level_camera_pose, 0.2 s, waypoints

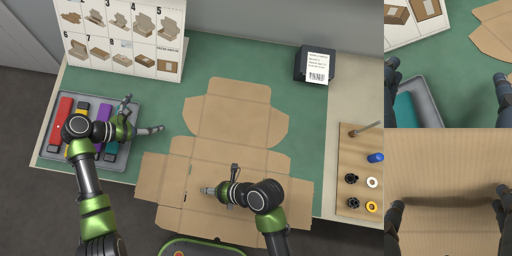R 117 971 41, 1 100 5, 100 0 -9, 126, tips 0 -73 146, 12 74 147, -12 72 148. L -152 927 295, 48 61 63, 75 8 -66, 126, tips 0 75 145, 12 -74 147, -12 -74 147. Base. Camera 1760, 1 97 26, 100 -1 0
R529743260501600505600500491126t500500500i500500500m500500500 L462732324548561563575508434126t500500500i500500500m500500500 B500500500

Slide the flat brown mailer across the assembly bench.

R529742256502600508600499491126t500498499m500502500
